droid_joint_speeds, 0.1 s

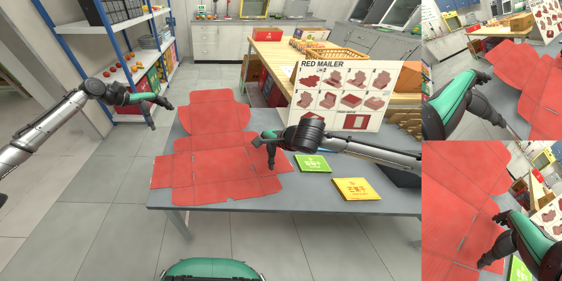R joints 81 65 -84 125 41 -67 62, 500 -190 48, 2 -6 -100, 100 10 1, 96, tips 15 -13 123, 21 106 124, 4 107 126, -12 107 122, -27 101 104. L joints 59 52 -40 87 90 -58 -2, 614 208 122, -4 -42 -91, -90 42 -16, 96, tips 15 12 123, 21 -105 124, 4 -107 125, -12 -107 122, -29 -104 102. Torso joints 195. Base. Head 2 36. Camera 168 3 461, 69 2 -73, 3 -100 0

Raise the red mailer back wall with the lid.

[-0.01, 0.20, 0.06, -0.11, 0.15, 0.20, -0.25, 0.00, 0.000, 0.000, 0.000, 0.000, 0.000, 0.000, 0.000, 0.000, 0.000, 0.000, 0.000, 0.000, 0.000, 0.000, 0.000, 0.04, -0.07, -0.04, -0.16, -0.07, -0.05, 0.65, 0.00, 0.000, 0.000, 0.000, 0.000, 0.000, 0.000, 0.000, 0.000, 0.000, 0.000, 0.000, 0.000, 0.000, 0.000, 0.000, 0.000, 0.000, 0.000, 0.00, 0.00, 0.00]
